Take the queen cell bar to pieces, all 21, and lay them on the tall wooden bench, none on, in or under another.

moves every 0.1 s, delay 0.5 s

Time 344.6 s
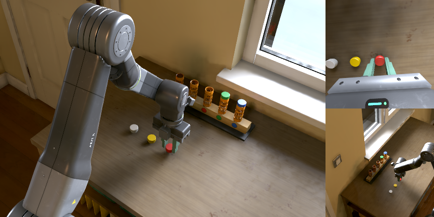C544 R519732439501600499582499443029e481598401

hold
hold
hold
hold
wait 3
R500496500
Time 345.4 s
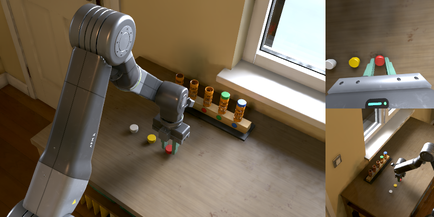C544 R519733439501600499582499443030e481598401

R500492500
R501486500
R502481502
R507480506
R513482509
R520482515
R525481519
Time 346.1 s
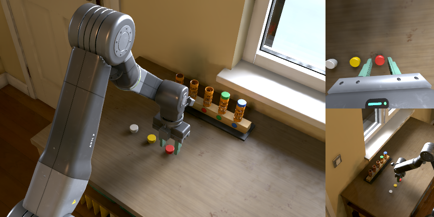C544 R519731439501600499582499443046e481598400

R527480522
R528479522
R529478523
R529478523
R529478523
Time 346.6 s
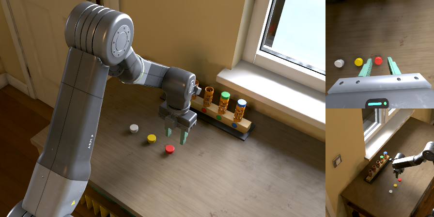C544 R525722444501600499582499443046e481596398

R529478524
R530480525
R529484525
R526489524
R523492522
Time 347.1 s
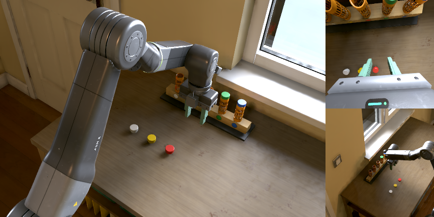C544 R541710456501600499582499443046e487600401

R520496520
R516499517
R512503513
R509507508
R506512504
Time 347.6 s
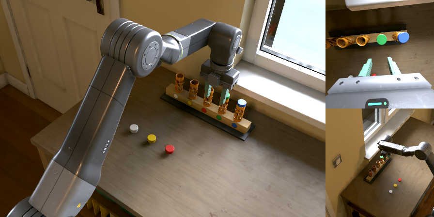C544 R557701469500600499582499443046e495611408

R502513502
R500511500
R499506500
R500502499
hold
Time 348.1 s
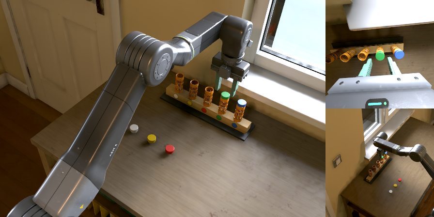C544 R565702477501600499582499443046e501622414

hold
hold
hold
hold
R498499500
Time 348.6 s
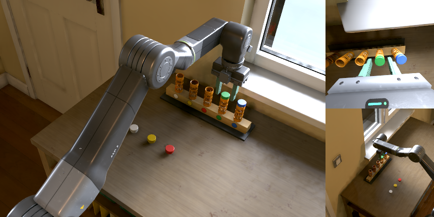C544 R566707478501600499582499443046e502625415

hold
hold
hold
R500499499500500500495
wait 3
R499499499500500500495
hold
R499499499501500500495
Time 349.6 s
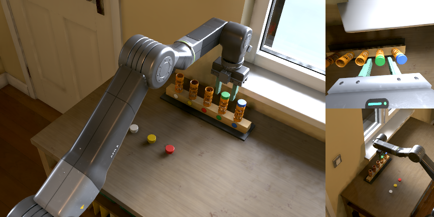C544 R566707478501600499582499443046e502625415

hold
R500499499500500500495
hold
hold
hold
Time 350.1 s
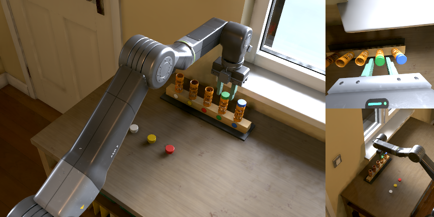C544 R566707478501600499582499443036e502625415

R499498499500500500495
R499497499
R499496499
R499496499
R499495499
R499495499
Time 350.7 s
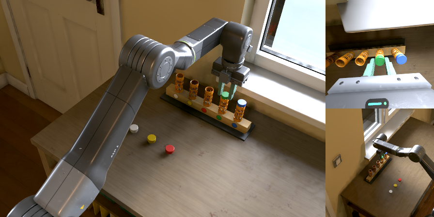C544 R566707478501600500582499443029e502625415

R499494499
R499494499
R499494500
R499495500
hold
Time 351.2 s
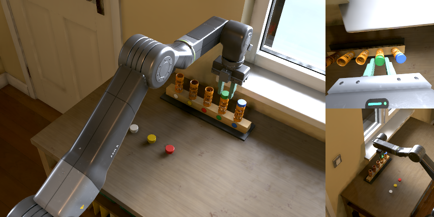C544 R566705478500600500582499443029e502624415

hold
hold
R499496498
R497494495
R494494489
